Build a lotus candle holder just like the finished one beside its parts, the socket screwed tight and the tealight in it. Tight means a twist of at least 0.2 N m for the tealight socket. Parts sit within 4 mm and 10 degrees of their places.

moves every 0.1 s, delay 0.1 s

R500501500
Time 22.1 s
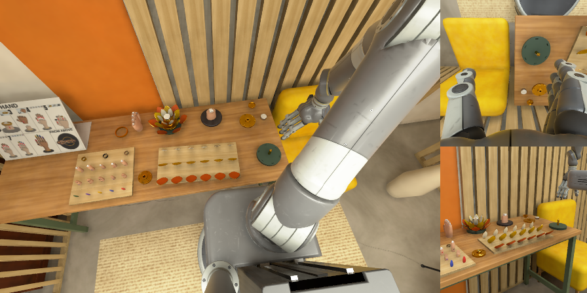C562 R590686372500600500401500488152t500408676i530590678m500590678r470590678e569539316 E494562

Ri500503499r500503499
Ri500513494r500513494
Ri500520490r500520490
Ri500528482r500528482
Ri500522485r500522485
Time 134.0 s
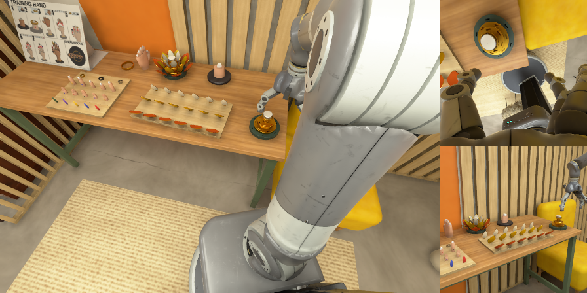C556 R552629371502600496588496452130t500421676i530624657m500574678r470625657e530523284 E490556

R480501505499485497500t500507500m500488500
R477502504499483497500t500507500m500488500
R476502504499482496500t500507500m500488500
R476502504499482496500t500508500m500488500
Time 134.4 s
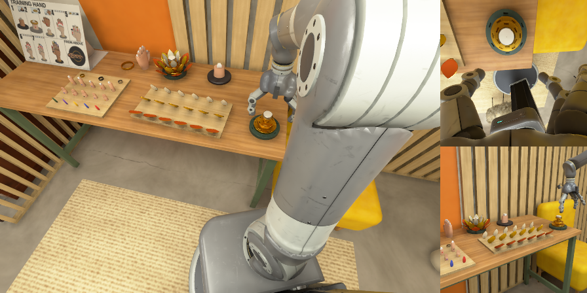C556 R542629372509600496597490476107t500429676i530624657m500560678r470625657e528523285 E490556

R475504503499482496500t500508499m500488500
R475504502500481496500t500509499m500488500
R475504502500481497500t500509500m500488500
R476504502500482497500t500509500m500488500
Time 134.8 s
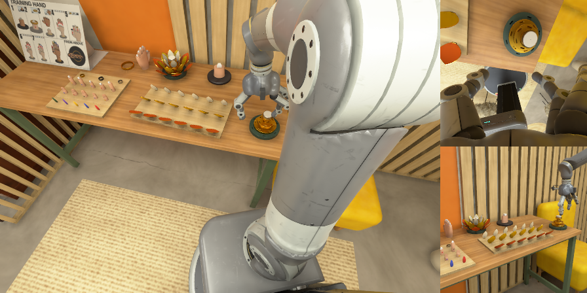C556 R531630374516599499599484505084t500438676i530624657m500546678r470625657e526523284 E490556

R476504501501482496500t500510500m500488500
R476504500502482496500t500510500m500488500
R476504500502482497500t500510500m500489500
R476505501501481497500t500512500m500495500
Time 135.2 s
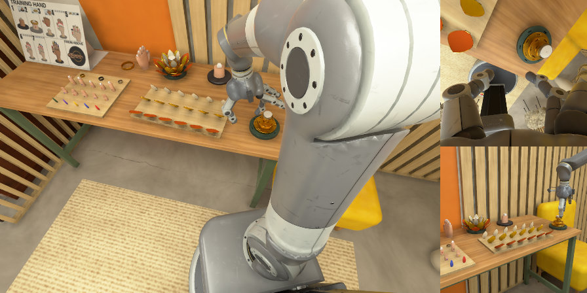C556 R521631374521598506592478532060t500449676i530624657m500532678r470625657e525523283 E490556

R476505500501481497500t500512500m500496500
R476504499502482497500t500512500
R477504499503482497500t500512500
R477505498503482497500t500504500
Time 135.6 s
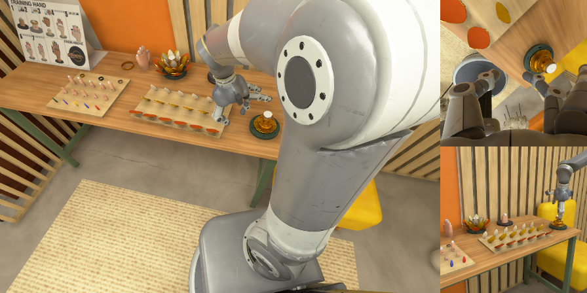C556 R510633374523596515578472556043t500462676i530624657m500528678r470625657e525522281 E490556

R478505498503482497500t500502499i500498502m500494498r500498502
R478505498503481498500t500503500i500501500m500499500r500501500
R478506498503481498500t500505500m500501500
R478506497504482498500
